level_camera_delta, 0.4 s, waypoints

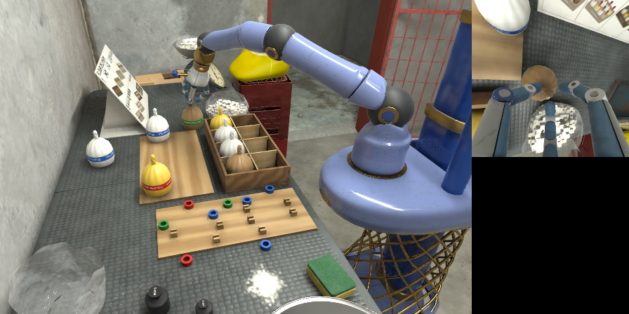R -181 507 1240, -32 91 25, 17 -20 96, 33, tips 0 -24 146, 21 12 147, -21 12 147. Base. Camera 632, -1 53 85, 100 1 0

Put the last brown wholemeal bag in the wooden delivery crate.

R497512500500500500487t500506500i494496500m506496500 B500500500
